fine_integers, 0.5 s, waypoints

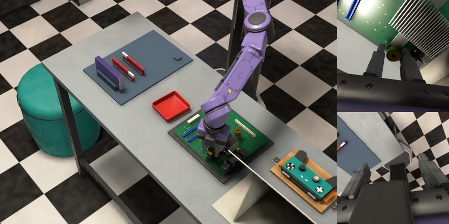R 544 -41 333, 0 0 -100, 0 -100 0, 94. L 359 771 68, 0 0 -100, -81 59 0, 32. Base. Camera 733 1596 1325, -17 -62 -76, -96 27 0
54380,-4071,33306,31414,0,-1,9400,35949,77137,6843,-14222,28008,-12,3154,0,0,0

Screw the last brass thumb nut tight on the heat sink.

54378,-4056,33308,31415,0,1,9400,35815,77191,6778,-27065,15956,12,3154,22,0,2
